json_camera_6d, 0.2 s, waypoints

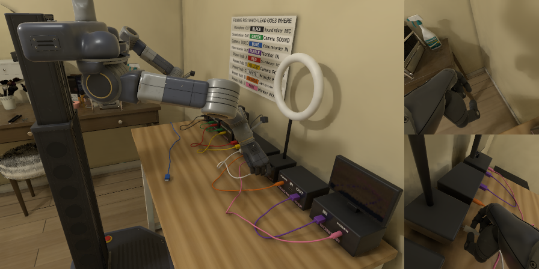R 230 151 946, 22 80 56, 37 46 -81, 2, tips 18 34 106, 19 57 107, 6 45 63, -10 43 56, -22 42 51. L -112 -207 1533, 29 80 52, 38 40 -84, 9, tips 17 -30 107, 17 -65 108, 7 -43 74, -10 -40 66, -21 -39 60. Base. Camera 567, 0 -91 -43
{"right": {"position": [0.230, 0.151, 0.946], "rotation": [0.900, -0.389, 0.198, 0.375, 0.458, -0.806], "gripper": 0.002, "thumb": [0.018, 0.034, 0.106], "index": [0.019, 0.057, 0.107], "middle": [0.006, 0.045, 0.063], "ring": [-0.010, 0.043, 0.056], "little": [-0.022, 0.042, 0.051]}, "left": {"position": [-0.112, -0.207, 1.533], "rotation": [0.878, -0.441, 0.186, 0.377, 0.398, -0.837], "gripper": 0.009, "thumb": [0.017, -0.030, 0.107], "index": [0.017, -0.065, 0.108], "middle": [0.007, -0.043, 0.074], "ring": [-0.010, -0.040, 0.066], "little": [-0.021, -0.039, 0.060]}, "base": [0.000, 0.000, 0.000]}

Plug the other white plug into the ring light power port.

{"right": {"position": [0.233, 0.151, 0.947], "rotation": [0.900, -0.389, 0.198, 0.375, 0.458, -0.806], "gripper": 0.000, "thumb": [0.018, 0.039, 0.105], "index": [0.020, 0.053, 0.105], "middle": [0.006, 0.045, 0.063], "ring": [-0.010, 0.043, 0.056], "little": [-0.022, 0.042, 0.051]}, "left": {"position": [-0.112, -0.207, 1.533], "rotation": [0.878, -0.441, 0.186, 0.377, 0.398, -0.837], "gripper": 0.010, "thumb": [0.018, -0.029, 0.106], "index": [0.017, -0.064, 0.108], "middle": [0.007, -0.043, 0.074], "ring": [-0.010, -0.040, 0.066], "little": [-0.021, -0.039, 0.060]}, "base": [0.000, 0.000, 0.000]}
